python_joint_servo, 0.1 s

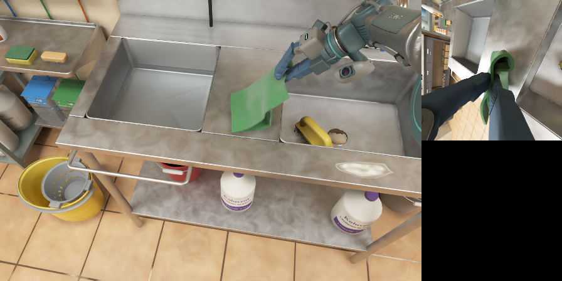R joints -1 58 63 -133 -66 -20, 744 183 1021, 1 66 -75, -1 -75 -66, 4. Torso joints 263. Camera 162 234 1623, 52 13 -85, 17 -98 -4
arm.servo_j([-0.026, 1.019, 1.093, -2.329, -1.150, -0.352])
arm.gripper.move(0.004)
torso.move(0.263)

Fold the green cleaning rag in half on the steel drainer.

arm.servo_j([-0.089, 0.942, 1.095, -2.445, -1.146, -0.223])
arm.gripper.move(0.000)
